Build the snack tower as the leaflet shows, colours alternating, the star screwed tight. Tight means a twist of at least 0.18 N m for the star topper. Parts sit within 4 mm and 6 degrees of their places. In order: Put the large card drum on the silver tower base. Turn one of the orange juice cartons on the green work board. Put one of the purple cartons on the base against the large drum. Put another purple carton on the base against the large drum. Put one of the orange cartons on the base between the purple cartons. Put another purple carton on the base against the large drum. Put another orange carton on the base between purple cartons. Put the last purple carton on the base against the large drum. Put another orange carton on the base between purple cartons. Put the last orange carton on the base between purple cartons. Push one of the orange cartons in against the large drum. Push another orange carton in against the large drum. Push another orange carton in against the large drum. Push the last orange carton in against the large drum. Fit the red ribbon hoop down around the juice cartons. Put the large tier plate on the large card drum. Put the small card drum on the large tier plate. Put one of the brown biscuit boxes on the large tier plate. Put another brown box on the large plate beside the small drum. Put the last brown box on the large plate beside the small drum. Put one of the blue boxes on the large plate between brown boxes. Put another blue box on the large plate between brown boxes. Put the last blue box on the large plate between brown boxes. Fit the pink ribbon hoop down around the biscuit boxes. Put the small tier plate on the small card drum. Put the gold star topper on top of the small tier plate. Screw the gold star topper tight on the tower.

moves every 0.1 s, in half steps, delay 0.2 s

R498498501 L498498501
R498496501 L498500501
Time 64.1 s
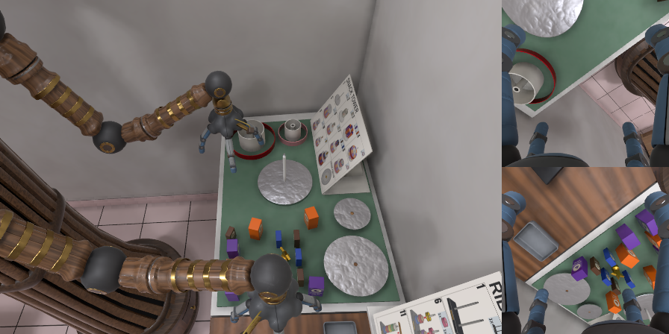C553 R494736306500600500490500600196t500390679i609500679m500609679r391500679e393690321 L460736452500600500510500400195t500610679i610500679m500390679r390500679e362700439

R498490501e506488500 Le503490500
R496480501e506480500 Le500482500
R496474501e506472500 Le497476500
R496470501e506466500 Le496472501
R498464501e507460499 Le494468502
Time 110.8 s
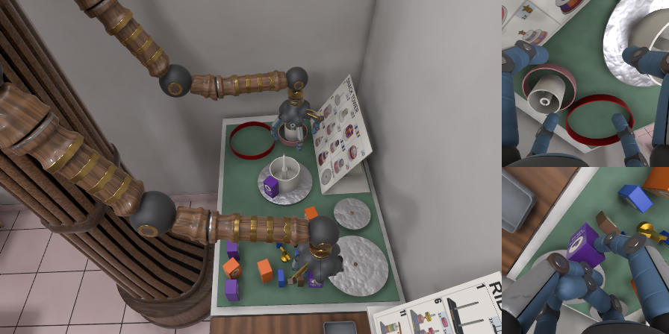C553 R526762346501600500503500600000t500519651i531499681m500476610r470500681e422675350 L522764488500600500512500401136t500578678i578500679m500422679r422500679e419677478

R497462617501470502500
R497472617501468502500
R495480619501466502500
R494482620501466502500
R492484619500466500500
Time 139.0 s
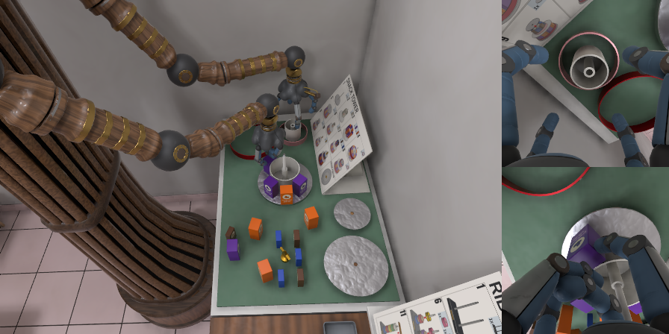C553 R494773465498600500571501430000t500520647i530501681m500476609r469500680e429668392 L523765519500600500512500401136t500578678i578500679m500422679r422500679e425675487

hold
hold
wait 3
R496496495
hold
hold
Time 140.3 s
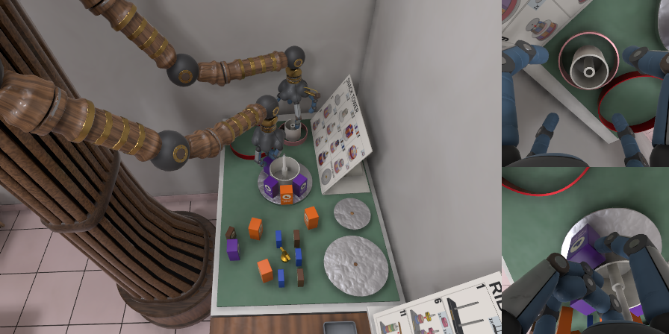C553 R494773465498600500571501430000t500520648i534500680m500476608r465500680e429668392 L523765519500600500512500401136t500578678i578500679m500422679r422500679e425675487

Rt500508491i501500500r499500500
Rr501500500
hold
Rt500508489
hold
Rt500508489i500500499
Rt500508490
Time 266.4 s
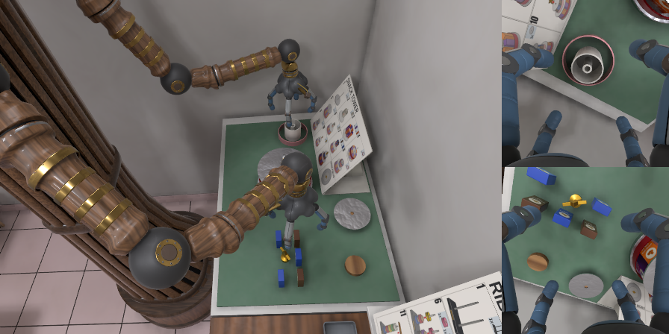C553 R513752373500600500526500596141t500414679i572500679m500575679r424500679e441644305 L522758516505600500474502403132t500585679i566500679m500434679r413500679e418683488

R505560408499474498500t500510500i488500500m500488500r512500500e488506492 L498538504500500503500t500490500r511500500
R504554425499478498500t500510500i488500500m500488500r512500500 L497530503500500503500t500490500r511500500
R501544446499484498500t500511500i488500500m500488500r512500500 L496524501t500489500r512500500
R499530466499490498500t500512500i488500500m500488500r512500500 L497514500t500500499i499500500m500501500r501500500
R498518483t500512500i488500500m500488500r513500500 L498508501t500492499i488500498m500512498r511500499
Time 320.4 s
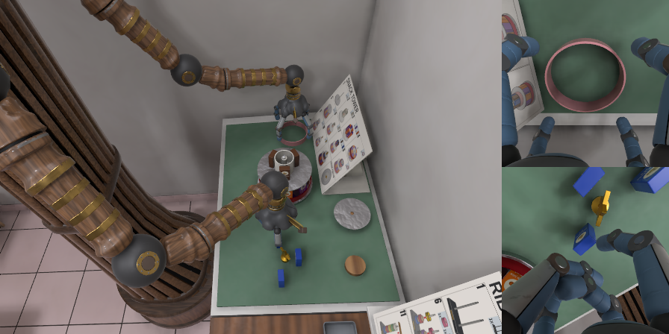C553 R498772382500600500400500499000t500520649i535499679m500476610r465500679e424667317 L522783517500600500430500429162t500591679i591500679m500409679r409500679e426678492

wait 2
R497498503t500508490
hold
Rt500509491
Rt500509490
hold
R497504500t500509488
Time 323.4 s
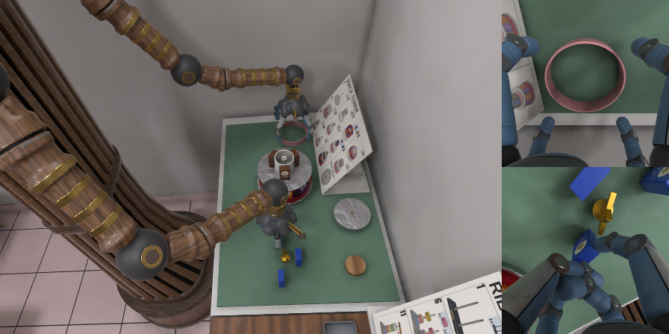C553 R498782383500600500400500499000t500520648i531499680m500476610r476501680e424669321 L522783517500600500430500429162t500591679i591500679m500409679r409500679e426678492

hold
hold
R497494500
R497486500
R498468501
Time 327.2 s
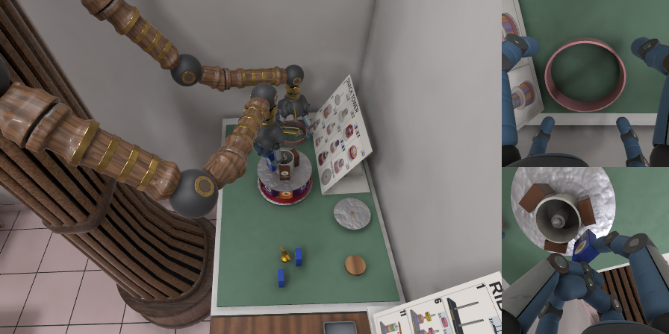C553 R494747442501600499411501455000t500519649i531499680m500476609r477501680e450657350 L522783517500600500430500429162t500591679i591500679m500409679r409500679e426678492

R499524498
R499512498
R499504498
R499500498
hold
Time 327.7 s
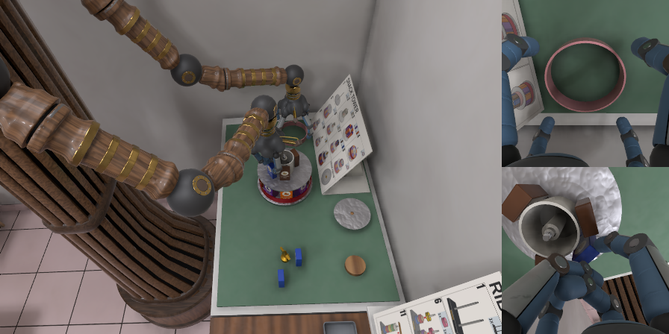C553 R495755443502600499411501455000t500519648i531499680m500476610r477501680e449659352 L522783517500600500430500429162t500591679i591500679m500409679r409500679e426678492

hold
Ri504500500r493500500
Rt500509490i506500500
Rt500509490i508500500r493500499
Ri505500500r493500499
Ri500501500r494500500
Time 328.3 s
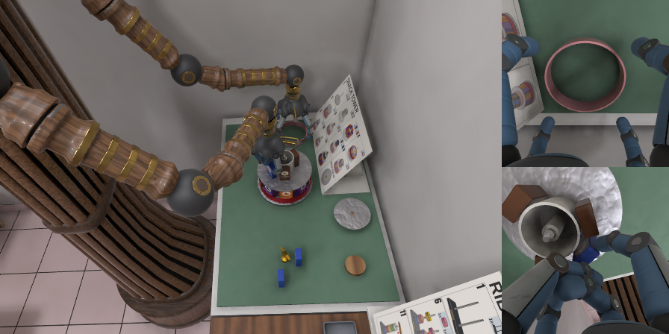C553 R495755443502600499411502455000t500519650i536499680m500476609r471501679e449659352 L522783517500600500430500429162t500591679i591500679m500409679r409500679e426678492

Rt500509488i498501499
Ri497501499
hold
Ri499500500r500499500
Rt500508490
Rt500508490
Rt500508490
hold
R497494497t500509490
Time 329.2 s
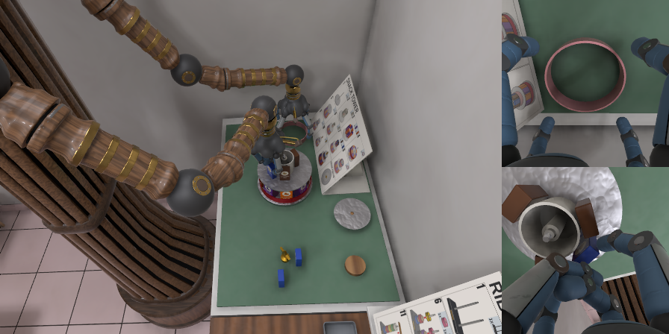C553 R495755443502600499411502455000t500519649i535500679m500476609r465500679e449659352 L522783517500600500430500429162t500591679i591500679m500409679r409500679e426678492

R497486497t500509489
R497468497t500509489
R496454490
R498460452500504500500
R500478409500510500500t500508490
R503498385501514502500t500508490
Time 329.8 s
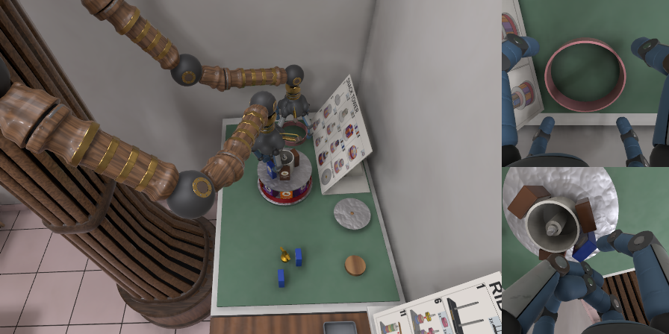C553 R495748441503600499411502455000t500520649i535500679m500476609r465500679e449658346 L522783517500600500430500429162t500591679i591500679m500409679r409500679e426678492

R501514380500516503500
R501520380500516503500t500509490
R504522380498516501500
R505524381498516501500t500509489
R506528383500518503500
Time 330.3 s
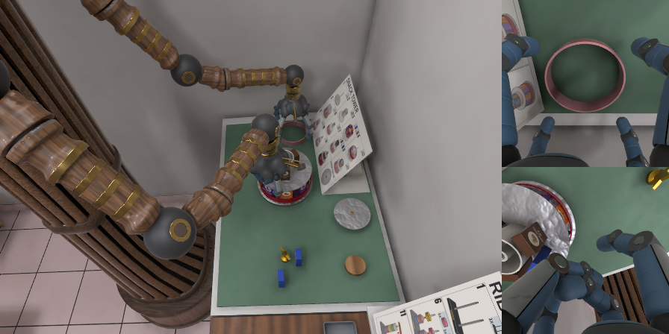C553 R496750409502600500405502468000t500520649i535500679m500476610r465500679e436661322 L522783517500600500430500429162t500591679i591500679m500409679r409500679e426678492

R508530384500518503500
R503532385500518500500m500498504
R502536387500518500500
R500540388498516501500t500508490
R501542392498514501500
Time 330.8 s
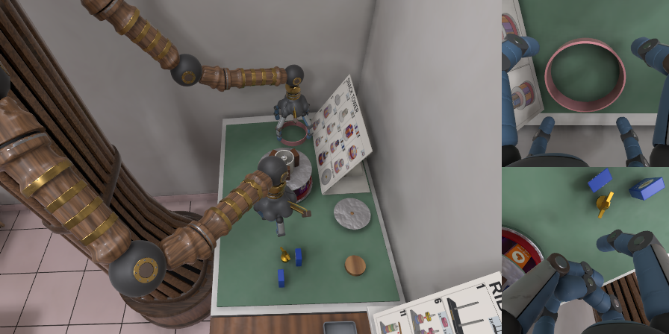C553 R498758377501600500401501485000t500520649i535500679m500476609r465500679e422661306 L522783517500600500430500429162t500591679i591500679m500409679r409500679e426678492

R502542400500514500500
R504536417500512500500
R501528435500508500500t500509489
R500518457499506498500t500508489
R499510477
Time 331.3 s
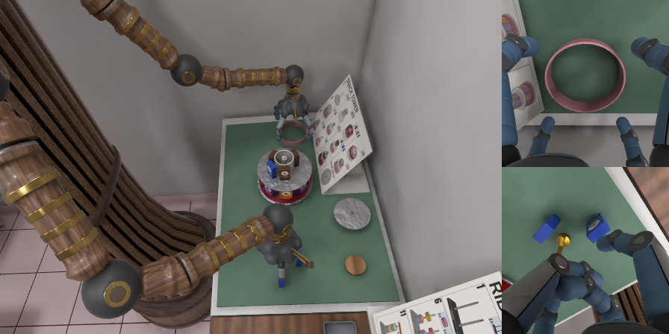C553 R499770350500600501400500497000t500520649i535500679m500476609r465500679e415661300 L522783517500600500430500429162t500591679i591500679m500409679r409500679e426678492

R496504490
Rt500508490
Rt500508491
hold
hold
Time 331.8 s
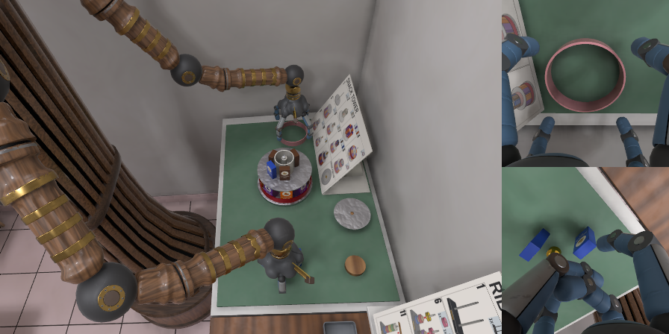C553 R499772345500600500400500500000t500519650i535500679m500476609r465500679e414661300 L522783517500600500430500429162t500591679i591500679m500409679r409500679e426678492

R498498501
R500498503t500509489
R500496506t500508489
hold
hold
Rt500508490
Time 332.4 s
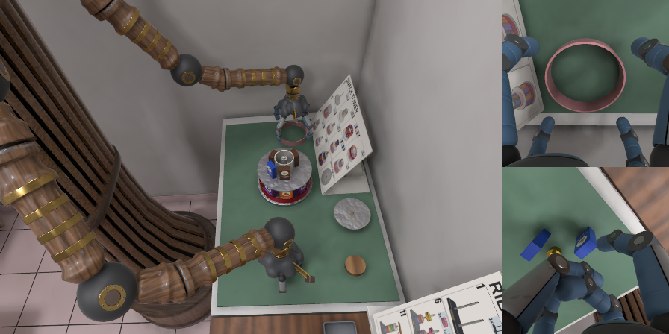C553 R499772346500600500400500499000t500520648i535500679m500476609r465500679e414661300 L522783517500600500430500429162t500591679i591500679m500409679r409500679e426678492

Rt500508491
R497504500t500508491
R498512501
R498522504
R498530504t500509489
R497530503500500500500t500508489
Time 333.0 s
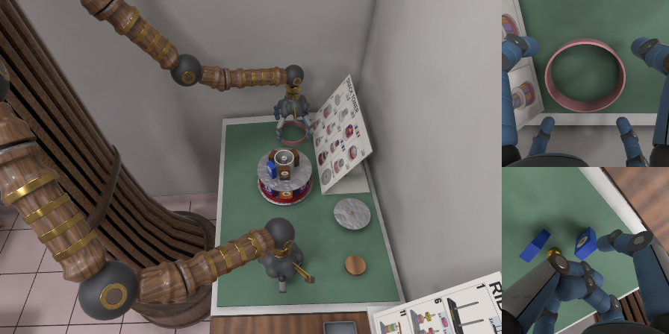C553 R499775346500600500400500500000t500520649i535500679m500476609r465500679e415662301 L522783517500600500430500429162t500591679i591500679m500409679r409500679e426678492

R497522500
R497514500
R497506500t500508490
R498502501t500508491
Rt500508491
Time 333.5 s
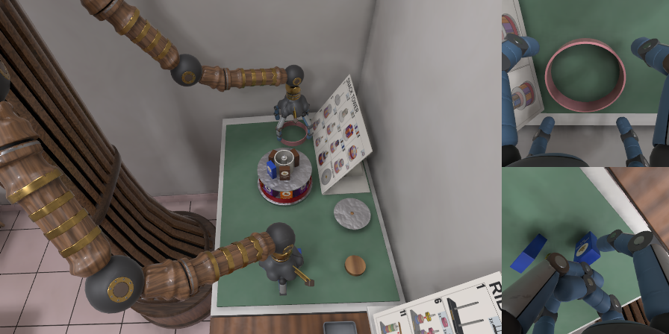C553 R499781346500600500400500500000t500520648i535500679m500476609r465500679e415664304 L522783517500600500430500429162t500591679i591500679m500409679r409500679e426678492

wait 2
Rt500508489
R497498500t500508489i492500501r507500501
hold
Rt500508490i491500500r508500500
Ri495500499r506500499
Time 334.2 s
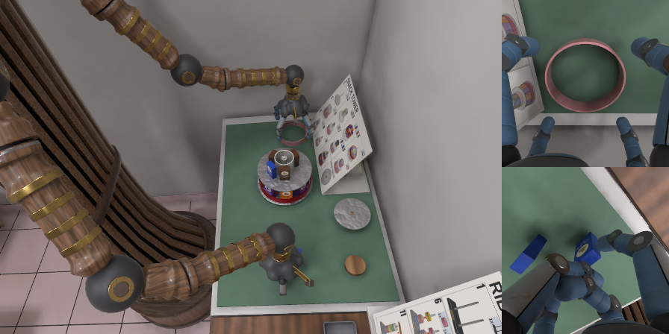C553 R499781346500600500400500500000t500520648i532500680m500476609r468500680e415664304 L522783517500600500430500429162t500591679i591500679m500409679r409500679e426678492

Rt500508491i494500498r507500498
Ri492500497r510501497
Ri489499495r513501495
Ri487499494r515501494
Rt500508489i485499493r516500492
Ri484500492
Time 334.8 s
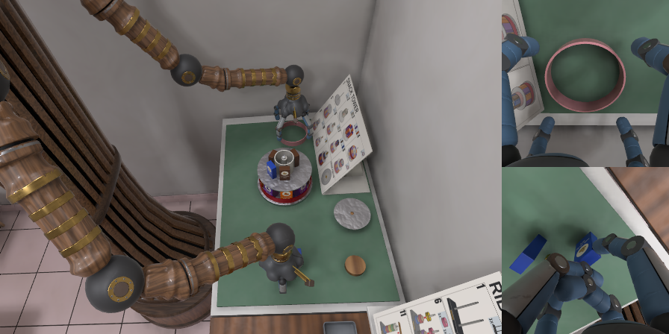C553 R499781346500600500400500500000t500520649i528500680m500476609r473500680e415664304 L522783517500600500430500429162t500591679i591500679m500409679r409500679e426678492

hold
hold
R498492501
R497484503
R498464507
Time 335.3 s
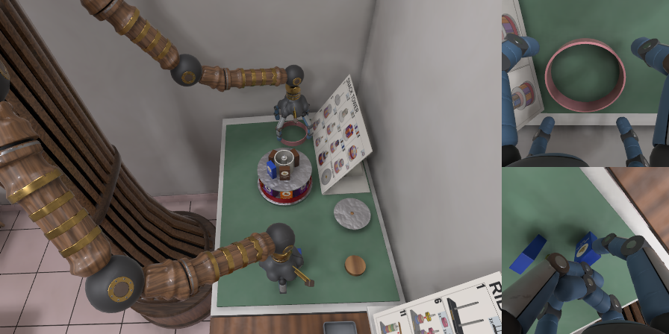C553 R499781346500600500400500500000t500520648i528499680m500476609r473500680e415664304 L522783517500600500430500429162t500591679i591500679m500409679r409500679e426678492

R502440517500502500500
R509420543500508500500
R515412572500512500500
R519416592500514503500
R523426602500516503500
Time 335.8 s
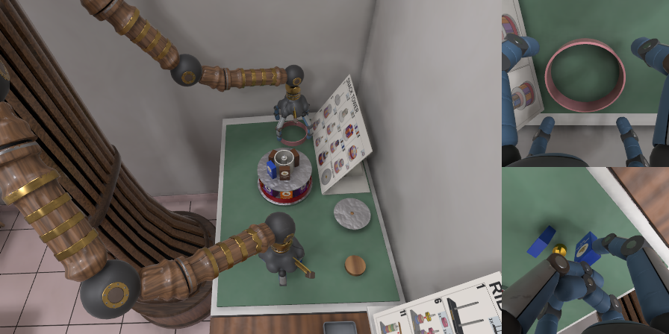C553 R501766353501600500400501503000t500520647i527499680m500476609r473500680e417661302 L522783517500600500430500429162t500591679i591500679m500409679r409500679e426678492

R524434609500518500500
R524438612500518500500
R522444613500518500500
R522452613500520500500
R525456614500520500500
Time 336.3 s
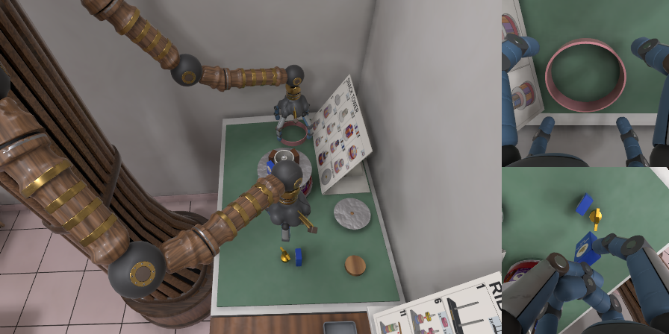C553 R508747381500600500402500520000t500520649i527499680m500476608r473500680e432660315 L522783517500600500430500429162t500591679i591500679m500409679r409500679e426678492

R526458615500520500500
R526464618502518499500e565478586
R526470621502518499500e562474592
R528474619502518499500e557474599
R524482615502516499500e549474601
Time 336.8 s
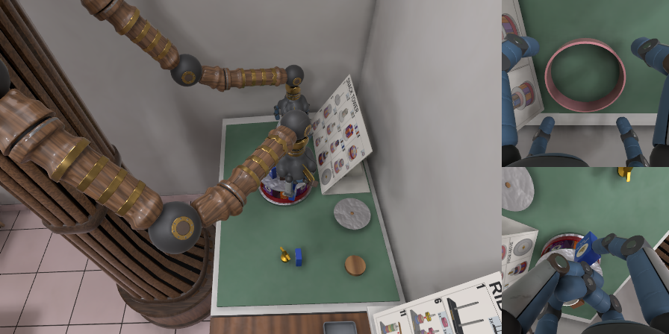C553 R516737413499600500407500538000t500520648i527499680m500476609r473500680e449656338 L522783517500600500430500429162t500591679i591500679m500409679r409500679e426678492

R521492596500512497500
R514500573500508497500
R508502546503506497500
R505502524503504497500
R501500507
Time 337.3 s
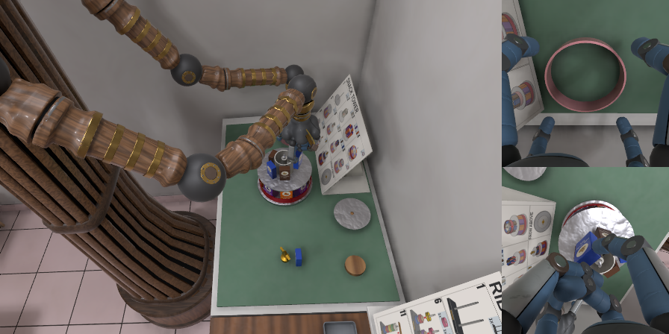C553 R521734441499600499413500549000t500519649i527499680m500475608r473500680e457651360 L522783517500600500430500429162t500591679i591500679m500409679r409500679e426678492

hold
hold
hold
hold
hold
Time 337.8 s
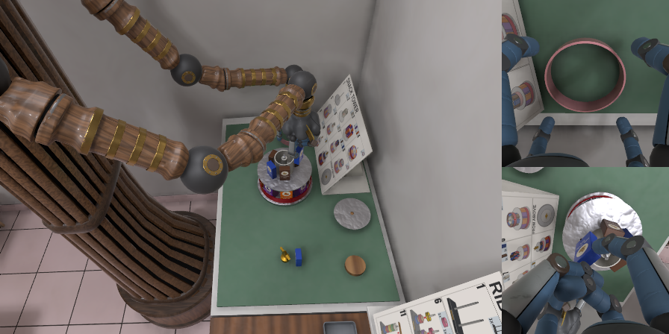C553 R522735443500600500413500550000t500520648i527499680m500476609r473500680e457650361 L522783517500600500430500429162t500591679i591500679m500409679r409500679e426678492

hold
R498500494
hold
hold
hold
R495508497
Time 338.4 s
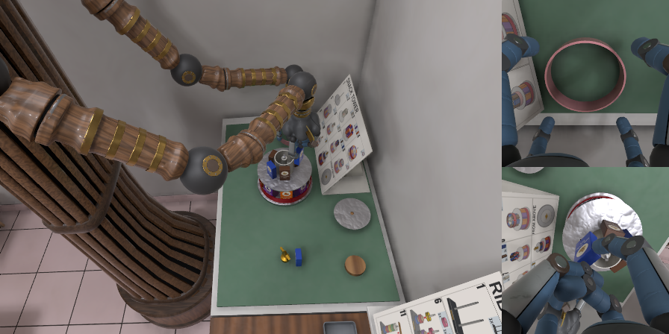C553 R522735442500600500413500550000t500520647i527499680m500476609r473500680e457651361 L522783517500600500430500429162t500591679i591500679m500409679r409500679e426678492

R493522495499502498500
R493544495500506497500
R496560495502506496500
R496562495500504497500
R497554497
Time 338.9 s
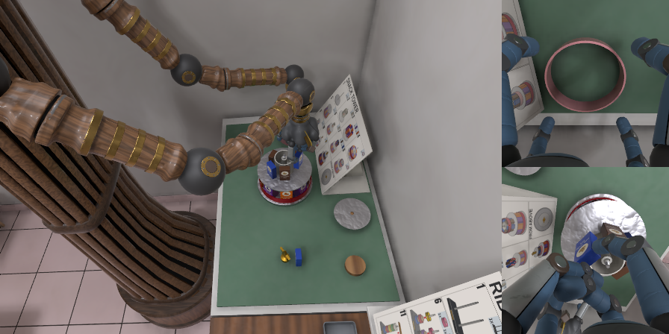C553 R522744442501600500415501553000t500520648i527499680m500476608r473500680e455654363 L522783517500600500430500429162t500591679i591500679m500409679r409500679e426678492

R499538498
R496524498
R496512498
R496504498
R496500498
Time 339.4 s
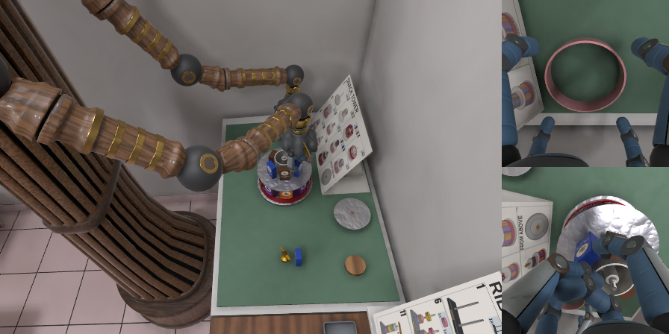C553 R522755442501600500415501553000t500520648i527499680m500476609r473500680e453656366 L522783517500600500430500429162t500591679i591500679m500409679r409500679e426678492

hold
hold
Rt500508491i506500500r494500500
Ri507500499r493500499
Ri507500499r493500499
Ri506500500r494500500
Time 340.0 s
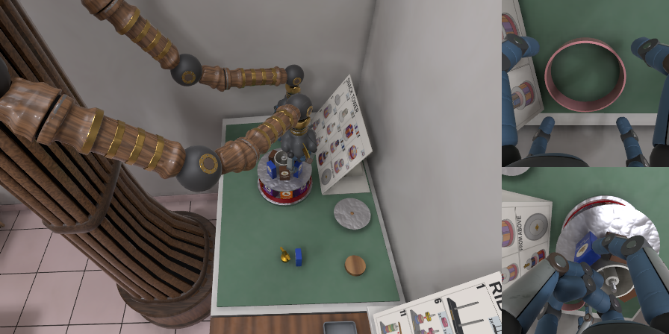C553 R521755442502600500415502553000t500519649i529499680m500475608r472500680e453656366 L522783517500600500430500429162t500591679i591500679m500409679r409500679e426678492

Rt500508489i502500500r497500500
Rt500508489r499500500
hold
Rt500508490
hold
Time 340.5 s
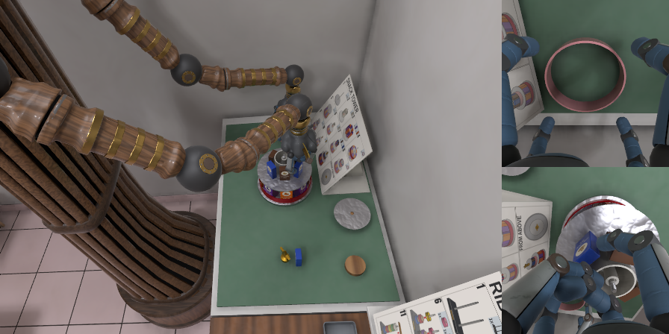C553 R521755442502600500415502553000t500520649i535499679m500476608r465500679e453656366 L522783517500600500430500429162t500591679i591500679m500409679r409500679e426678492

Rt500508491
Rt500508491
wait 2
R497494497t500508489
R497486497t500508489
R497470497
R496458490500498500500e511486482
R493460458500494500500e504494454
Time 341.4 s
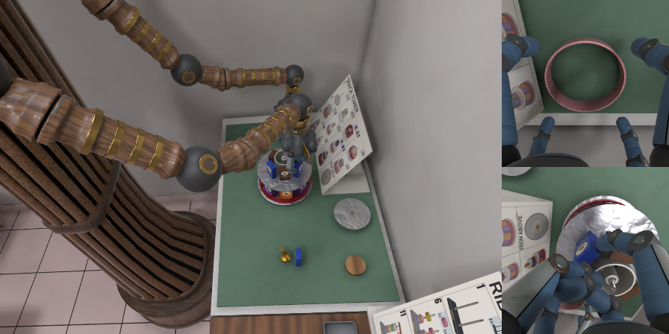C553 R521753442502600500415502553000t500520648i535499679m500476609r465500679e453656365 L522783517500600500430500429162t500591679i591500679m500409679r409500679e426678492

R490474419500488500500t500508491e489506427
R487496394501482502500t500508491e477514416
R486514384500478503500
R486526384498476501500
R488532386498476501500t500508489
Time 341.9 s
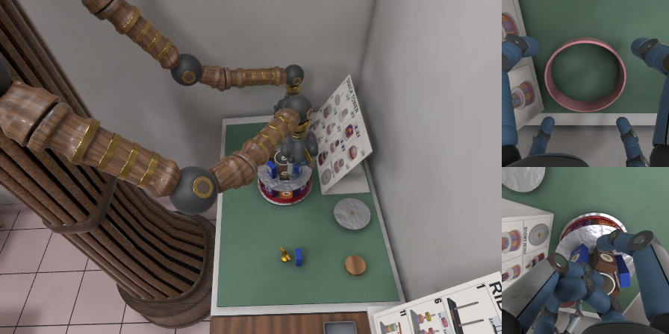C553 R520747424502600500410502544000t500520649i535499679m500476609r465500679e448658344 L522783517500600500430500429162t500591679i591500679m500409679r409500679e426678492

R487536389500474503500t500508489
R487536389500474503500
R487538389498476501500e474498443
R487544391498476501500t500508491e476496449
R488546399498478501500e477498459
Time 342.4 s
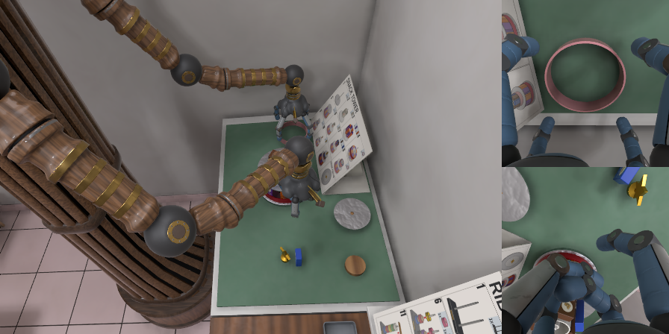C553 R517757393501600501402501521000t500520648i535499679m500476608r465500679e437661325 L522783517500600500430500429162t500591679i591500679m500409679r409500679e426678492

R488544407498480501500t500508491e477500467
R489538424500484500500e483498478
R490532443500488500500
R494520463t500508489
R497512479500496500500t500508489
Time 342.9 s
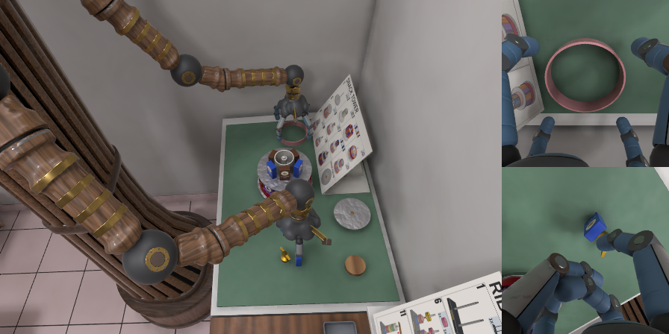C553 R514769368500600501400500502000t500520649i535499679m500476609r465500679e430661315 L522783517500600500430500429162t500591679i591500679m500409679r409500679e426678492

R499506493
R499500498
hold
Rt500508491
Rt500508491
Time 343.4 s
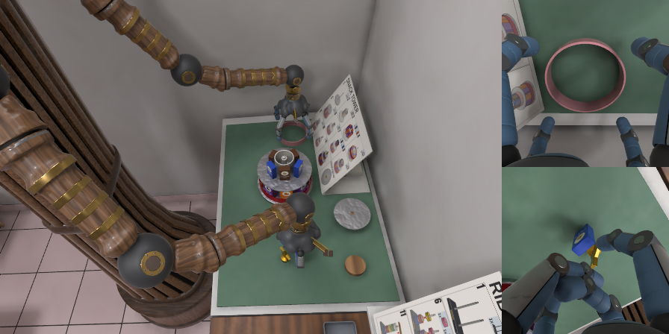C553 R514772363500600501400500499000t500520649i535499679m500476608r465500679e430661314 L522783517500600500430500429162t500591679i591500679m500409679r409500679e426678492

hold
R497498503
R498498504t500508489
Rt500508489
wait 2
R497508500t500508491
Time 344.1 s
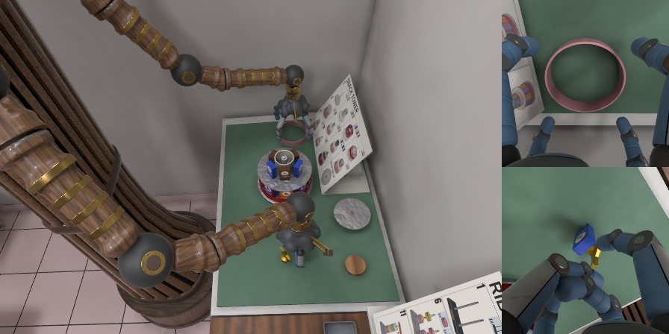C553 R514772364500600501400500499000t500520648i535499679m500476608r465500679e430661315 L522783517500600500430500429162t500591679i591500679m500409679r409500679e426678492

R496520501499502498500
R497532503t500508491
R497534503
R498528501
R498520501t500508489
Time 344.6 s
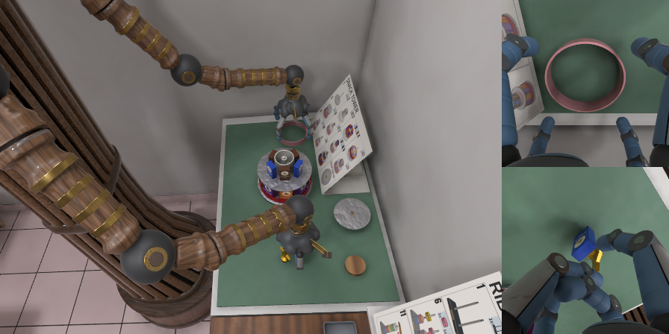C553 R514778364500600500400500500000t500520649i535499679m500476609r465500679e431663318 L522783517500600500430500429162t500591679i591500679m500409679r409500679e426678492

R496512501t500508489
R496506501500500500500
hold
hold
Rt500508491
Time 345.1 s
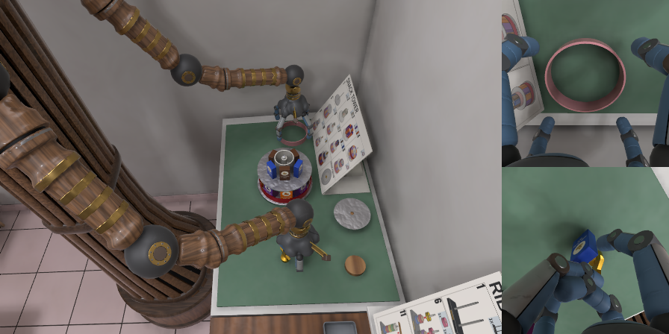C553 R514782364500600500400500500000t500520648i535499679m500476608r465500679e431664320 L522783517500600500430500429162t500591679i591500679m500409679r409500679e426678492

Rt500508491
Ri493501501r508500501
hold
Rt500508489i492500500r509500500
Rt500508489i494500499
Ri493500498r505499498
Ri490500497r507499497
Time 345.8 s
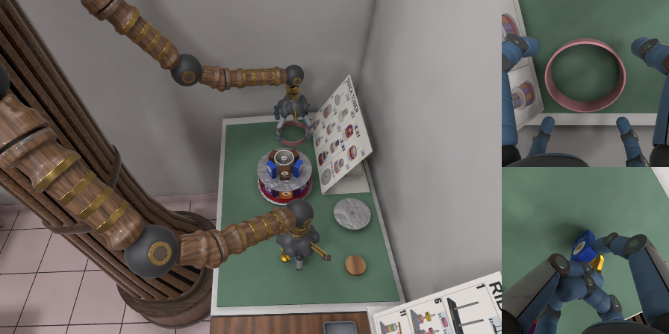C553 R514782364500600500400500500000t500520648i529500680m500476608r472500680e431664320 L522783517500600500430500429162t500591679i591500679m500409679r409500679e426678492

Rt500508491i487500495r510499495
Ri485500494r512499494
Rt500508491i484500492r513500493
Rr515500492
hold
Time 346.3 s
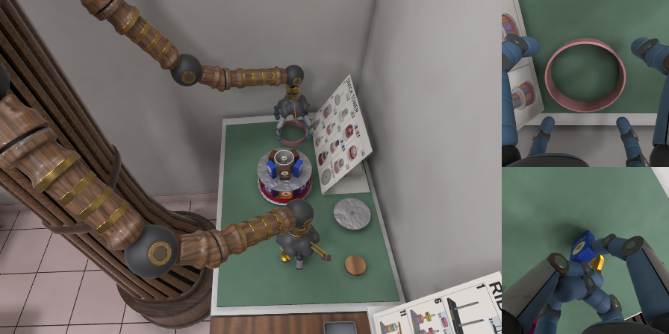C553 R514782364500600500400500500000t500520650i527500680m500476608r472499680e431664320 L522783517500600500430500429162t500591679i591500679m500409679r409500679e426678492

hold
R497492500
R498482501
R498462501500502500500
R497442505500504500500
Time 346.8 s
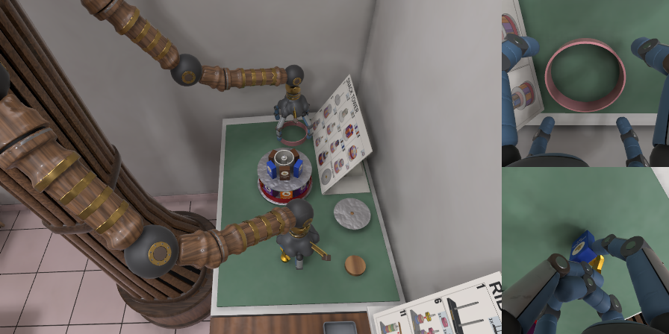C553 R514781364500600500400500500000t500520649i526500680m500476608r472499679e431663319 L522783517500600500430500429162t500591679i591500679m500409679r409500679e426678492

R498416513500516500500
R497394521500528500500
R498386531498534501500
R497390545500538503500e520486498
R497402566500542503500e529490517
